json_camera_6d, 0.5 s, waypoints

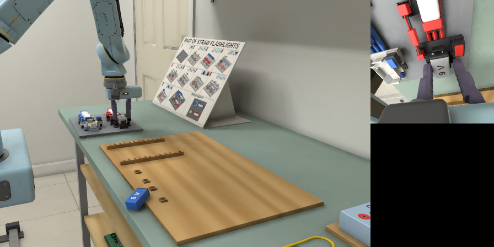R -212 -25 1154, 1 96 27, 92 -11 39, 31. Base. Camera 333, 0 -96 -27
{"arm": {"position": [-0.212, -0.025, 1.154], "rotation": [-0.402, -0.244, 0.883, 0.916, -0.113, 0.386], "gripper": 0.031}, "base": [0.000, 0.000, 0.000]}

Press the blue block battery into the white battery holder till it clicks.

{"arm": {"position": [-0.213, -0.036, 1.150], "rotation": [-0.402, -0.243, 0.883, 0.915, -0.112, 0.387], "gripper": 0.031}, "base": [0.000, 0.000, 0.000]}
